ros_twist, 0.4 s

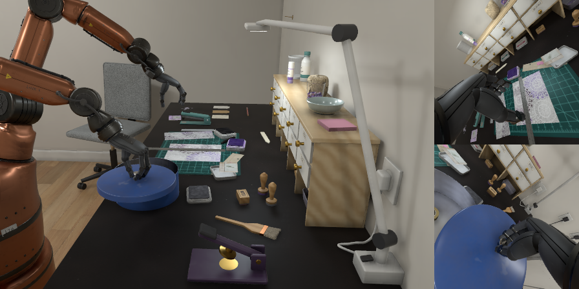R 495 314 896, 0 0 -100, 73 68 0, 10, tips 12 26 105, 18 49 106, 3 48 105, -10 42 103. L 206 637 972, 0 0 -100, -31 -95 0, 59, tips 13 -4 105, 18 -75 106, 3 -75 105, -11 -75 103. Camera 1243 -95 1291, -69 63 -35, 67 74 1

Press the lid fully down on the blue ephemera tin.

right_twist: {linear: {x: -0.152, y: 0.131, z: -0.007}, angular: {x: 0.00, y: 0.00, z: 0.00}}
right_gripper: {position: 0.000}
right_thumb: {thumb_x: 0.000, thumb_y: 0.000, thumb_z: 0.000}
right_index: {index_x: 0.000, index_y: 0.000, index_z: 0.000}
right_middle: {middle_x: 0.000, middle_y: 0.000, middle_z: 0.000}
right_ring: {ring_x: 0.000, ring_y: 0.000, ring_z: 0.000}
left_twist: {linear: {x: 0.000, y: 0.000, z: 0.000}, angular: {x: 0.00, y: 0.00, z: 0.00}}
left_gripper: {position: 0.059}
left_thumb: {thumb_x: 0.000, thumb_y: 0.000, thumb_z: 0.000}
left_index: {index_x: 0.000, index_y: 0.000, index_z: 0.000}
left_middle: {middle_x: 0.000, middle_y: 0.000, middle_z: 0.000}
left_ring: {ring_x: 0.000, ring_y: 0.000, ring_z: 0.000}
